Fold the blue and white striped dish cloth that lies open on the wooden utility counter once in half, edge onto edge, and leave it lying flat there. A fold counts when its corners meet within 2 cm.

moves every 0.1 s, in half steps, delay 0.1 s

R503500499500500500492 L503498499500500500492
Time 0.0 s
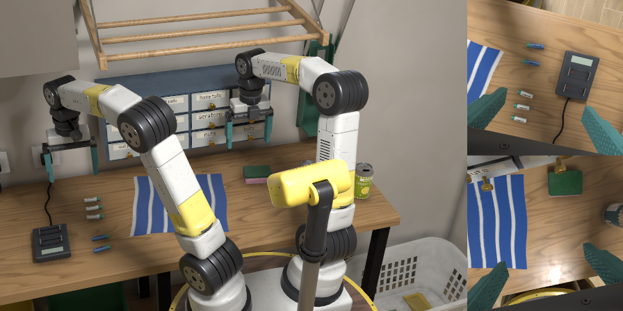C534 R518762656500600500595500531110e569678586 L394766614500600500405500469110e457683554

R503510495500492500500 L513500500500510500500
R506526487500482500480 L529504498500524500480
R509540482500472500500 L545510499500536500500
R508550477500464500480 L555514502500546500487
R508558475500460500500 L558520503500552500500
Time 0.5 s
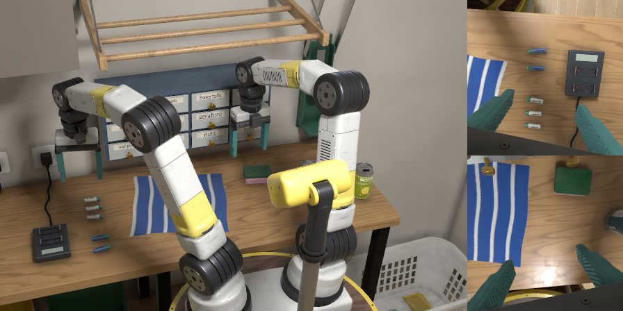C534 R519771653500600500587500550077e570677585 L403768615500600500400500495077e461681551

R505562471502456501486 L561526502500556500487
R501560465502456501500 L560532500500558500500
R496556458500456500487 L557536501500558500486
R484548455499454502500 L553542501500558500500
R473538450499454502487 L550548502501558498487
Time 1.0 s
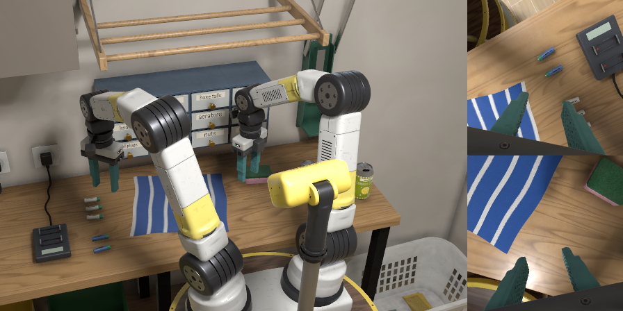C534 R517787643500600500558500582050e569677585 L419778615500600499413500549050e466679548

R466530446500456500500 L544550501501558498500
R462524444500456500500 L539554501502558501500
R460526448500456500500 L536556499502558501500
R460530450500456500500 L533558500500558500500
R465536457500458500500 L529556500500554500500
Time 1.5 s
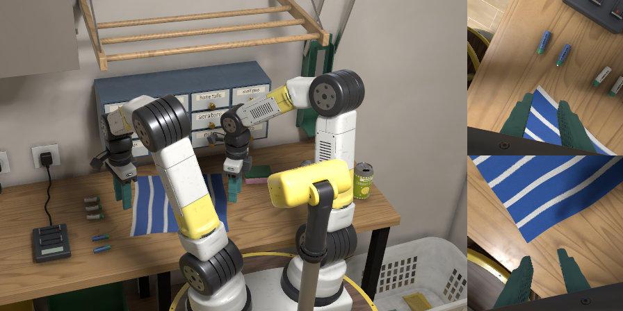C534 R507796629500600500518500598037e565678586 L429794616500600500453500588037e465680550

R475542468499460502500 L524552500500550500500
R486542478499468502500 L519544498500542500500
R493536488500474500500 L514536498500534500500
R499524493500482500500 L510522498500522500500
L504508500
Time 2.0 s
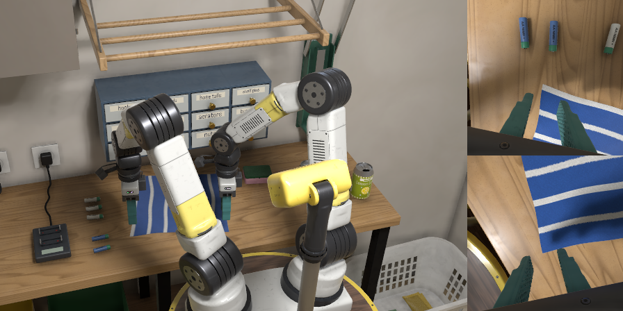C534 R502806624500600500489500599037e560679591 L434806616500600500488500599037e461682554

R503500499
hold
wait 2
L502498496
R504498497
L504496497
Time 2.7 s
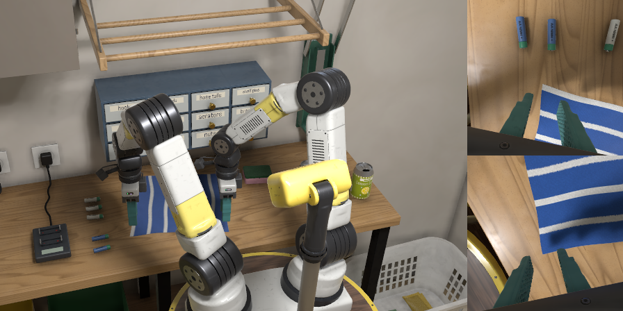C534 R502806624500600500489500599037e560679591 L434806616500600500489500599037e461682554

hold
hold
R503504499 L501504498
R500526500 L500526500
R499550502 L500550500
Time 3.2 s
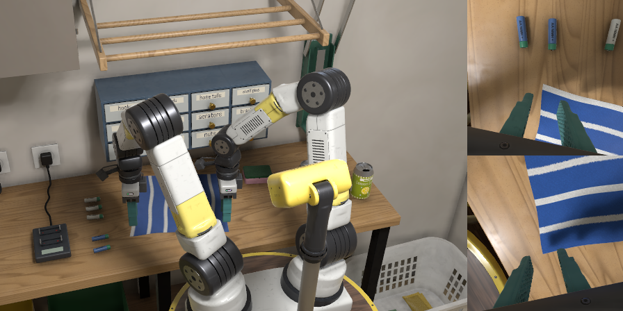C534 R502809624500600500489500599037e559680593 L434808616500600500489500599037e460682555

R499556502 L500556500
R500550500 L503550499
R501538498 L504538497
R503526499502500501490 L501526498502500501490
R503512499 L500512500
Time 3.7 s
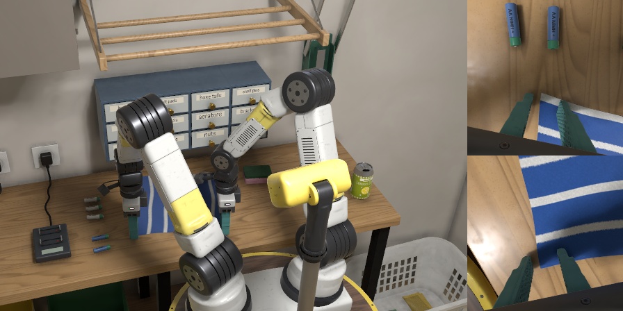C534 R502821624500600500489500599037e552684600 L434821616500600500489500599037e455686561

R502504501500500500481 L502502501500500500481
R501504503
R503504504498500499476 L501502503500500500473
L502502501
R503504499499500502495 L502502501500500500495
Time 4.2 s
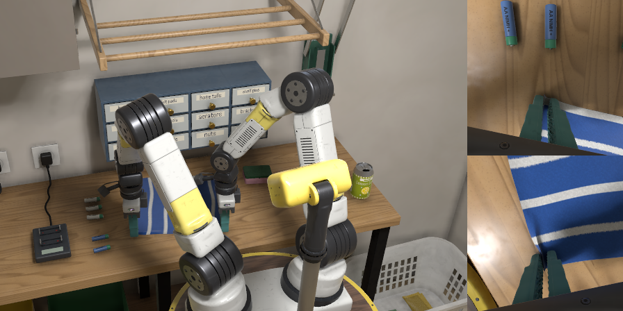C534 R502821625500600500489500599010e551684600 L434821617500600500489500599009e454687562

R504504502499500502495 L502502501500500500495
L501502503
hold
hold
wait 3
R504490491 L502488490
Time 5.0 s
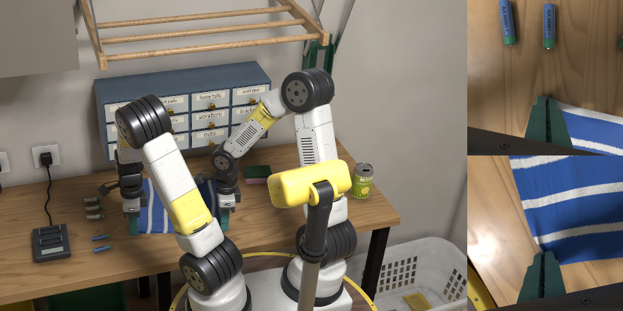C534 R502821626499600500489500599003e552684601 L433821618500600500489500599002e454687563

R506474483 L504472482
R507460472 L504458473
R505450467 L505448467
R505444461 L507442461
R508440455 L508440455
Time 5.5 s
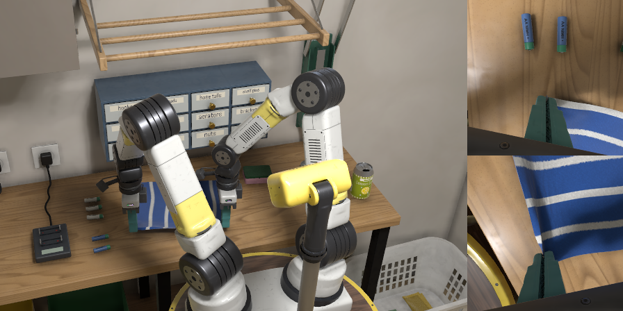C534 R503810618499600500489500599003e559679591 L434810610500600501489499599002e462681552

R507442452 L508442451
R506446450 L507446448
R508448446 L508448446
R507450443 L507450443
R509456444 L508456446
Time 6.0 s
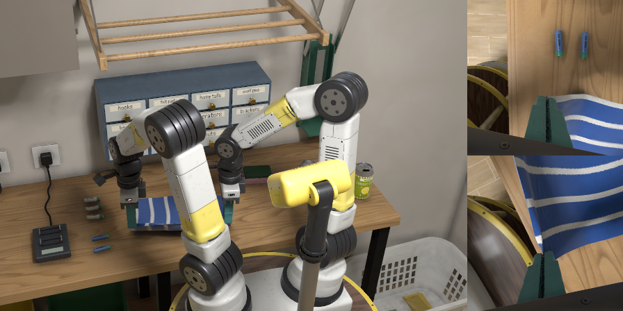C534 R504796605499600501489499599003e568676578 L436796597500600501489499599002e474676539

R507464448 L507462448
R506470454 L507468452
R505476461 L505476461
R504486478 L504486478
hold
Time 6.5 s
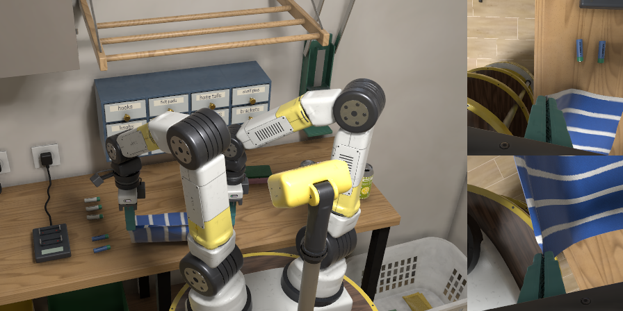C534 R506787593500600500489500599003e577675566 L437787585500600501489499599002e488675527

hold
hold
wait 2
R502500501 L501500503
R501500521 L500500522
R501502545 L500500542
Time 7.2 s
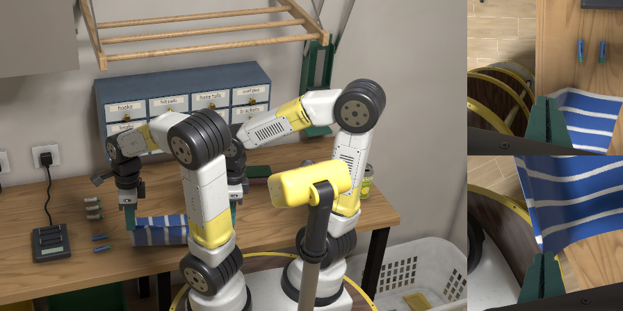C534 R506787594500600500489500599003e576675567 L437787586500600500489500599002e486675529

R499506559 L498506556
R497512563 L497514563
R497522567 L498522565500500500500
R497530567 L496530564
R498536565 L497536563
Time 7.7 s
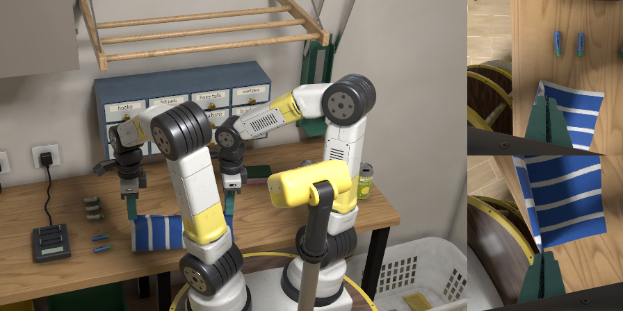C534 R504791611500600500489500599003e569676578 L436791603500600500489500599002e473677541

R498540561 L496540560
R499544559 L497544558
R498548556 L496548556
R498552552 L497552549
R496554547 L497554547
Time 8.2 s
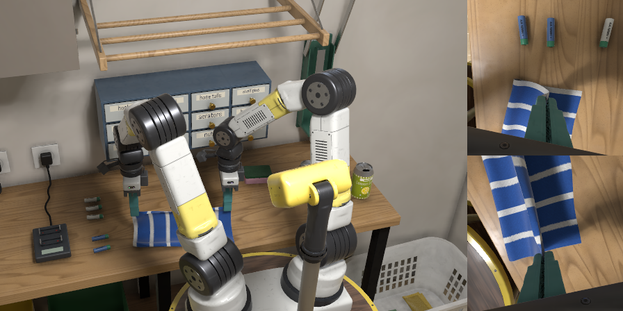C534 R503804629500600499489500599003e560680594 L435804620500600500489500599002e460683557

R496552540 L496550540
R500544533 L499544530
R500532522 L499534521e475522530
R499524515503500499540 L499522515502500501540e479518521
R500512509500502500540 L501510507500500500540
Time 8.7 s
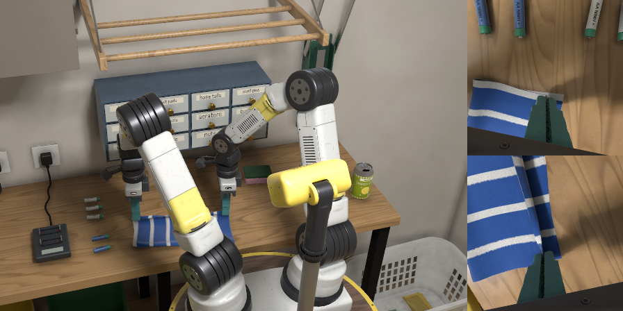C534 R502817638500600500489500599003e553686604 L434817630500600500489500599002e452689567

R501502503500500500540 L501502503500500500540
R502498501500500500540 L502498501502500501540
R501498498500500500526 L501498498500500500540
L501498498500500500520
hold
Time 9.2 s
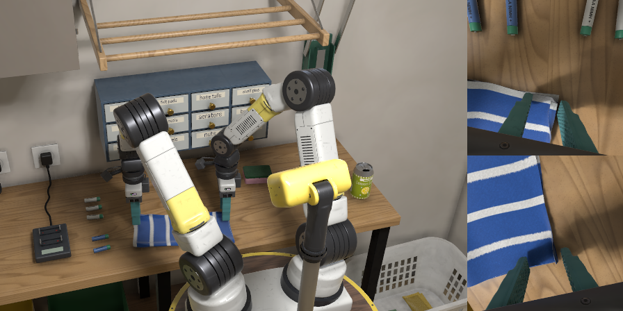C534 R502818639500600500489500599048e553686605 L434818631500600500489500599042e452690568

hold
hold
hold
R502488501 L502488501
R501472503 L502472501
R503452499 L503450499
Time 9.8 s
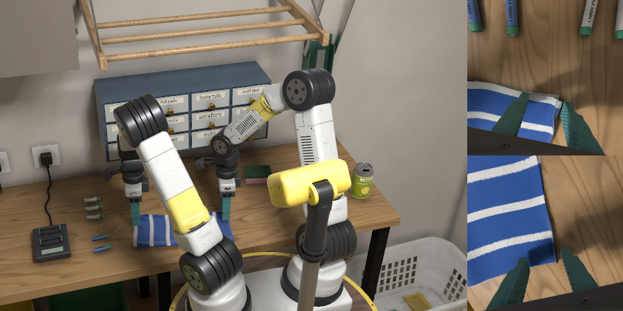C534 R502817640500600500489500599048e553686605 L433817631500600500489500599048e452689568

R503434493500500500512 L503432495500500500512
R505422480 L505422480
R504420469500500500532 L506420468500500500532
R505436461 L506434459
R506456459 L506456459
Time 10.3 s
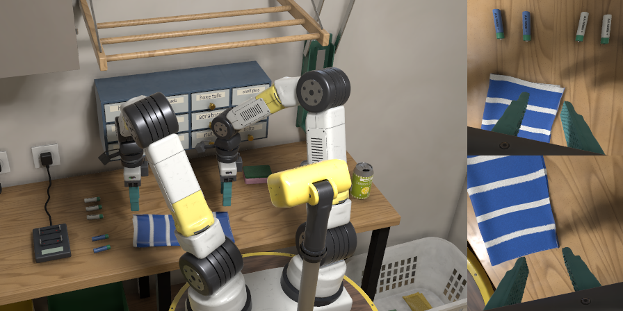C534 R502797635500600500489500599073e563679591 L434797626500600501489499599050e462681554

R506478474 L505478476
L502492492
R501500498
hold
hold
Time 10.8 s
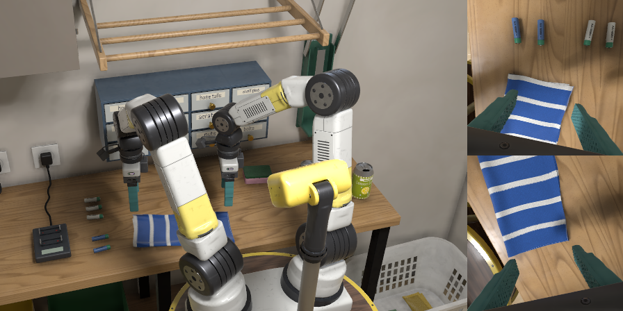C534 R503793631500600500489500599080e565678588 L435793622500600500489500599080e464680551

hold
hold
hold
hold
hold
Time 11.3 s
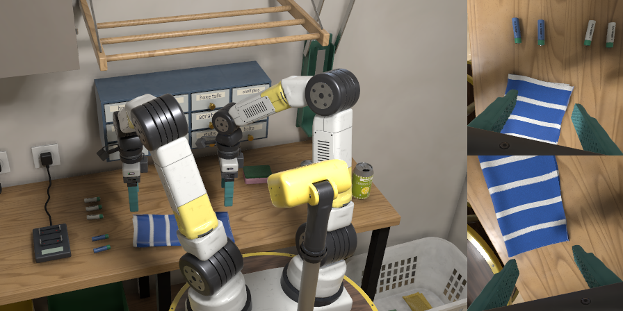C534 R503793630500600500489500599080e564678588 L435793622500600500489500599080e464680551

hold
hold
hold
hold
hold
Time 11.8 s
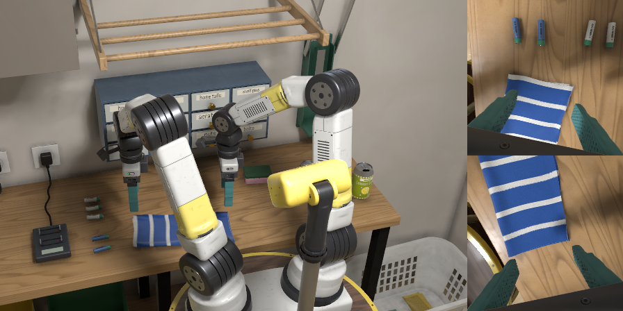C534 R503793630500600500489500599080e564678588 L435793622500600500489500599080e464680551

done
